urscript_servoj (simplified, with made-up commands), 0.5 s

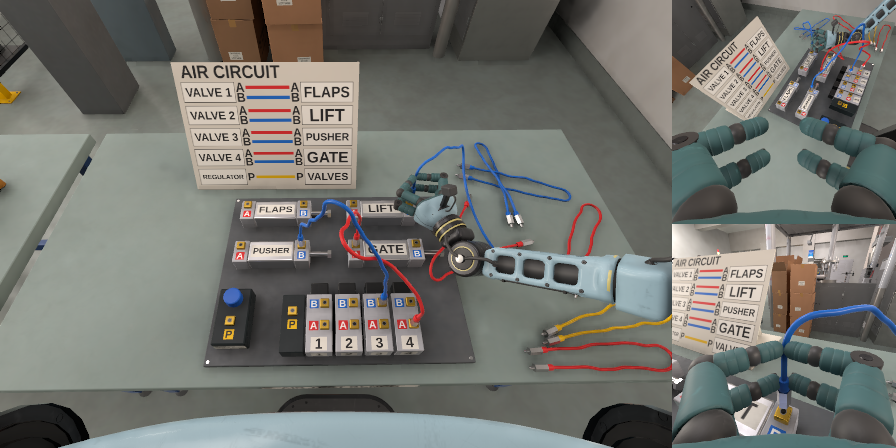R joints 52 49 -101 89 -74 -45 -126, 588 -166 944, 92 38 -5, 39 -92 2, 0, tips 19 -8 110, 19 8 108, -19 11 109, -19 -11 109. L joints 60 120 -51 114 149 -67 19, 382 382 1241, 45 -60 -66, -86 -50 -13, 26, tips 19 21 109, 19 -21 109, -19 -21 109, -19 21 109. Torso joints 792. Base. Head 0 57. Camera 122 1 1479, 54 0 -84, 0 -100 0
right: servoj([0.9110, 0.8481, -1.7706, 1.5548, -1.2853, -0.7917, -2.1965])
right: rq_move(255)
right: set_thumb([0.019, -0.008, 0.110])
right: set_index([0.019, 0.008, 0.108])
right: set_middle([-0.019, 0.011, 0.109])
right: set_ring([-0.019, -0.011, 0.109])
left: servoj([1.0403, 2.0922, -0.8952, 1.9883, 2.5986, -1.1627, 0.3399])
left: rq_move(196)
left: set_thumb([0.019, 0.021, 0.109])
left: set_index([0.019, -0.021, 0.109])
left: set_middle([-0.019, -0.021, 0.109])
left: set_ring([-0.019, 0.021, 0.109])
set_torso([0.792])
set_base([0.000, 0.000, 0.0000])
set_head([0.0000, 0.9966])

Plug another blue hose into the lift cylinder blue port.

right: servoj([0.8985, 0.8266, -1.7737, 1.5193, -1.3015, -0.7984, -2.1809])
right: set_thumb([0.019, 0.002, 0.101])
right: set_index([0.019, -0.006, 0.097])
right: set_middle([-0.019, -0.004, 0.098])
right: set_ring([-0.019, 0.003, 0.098])
left: servoj([1.0384, 2.0896, -0.8935, 1.9870, 2.5972, -1.1623, 0.3414])
left: rq_move(195)
left: set_index([0.019, -0.022, 0.109])
left: set_middle([-0.019, -0.022, 0.109])
left: set_ring([-0.019, 0.022, 0.109])
set_base([0.000, 0.000, -0.0001])
set_head([-0.0022, 0.9956])
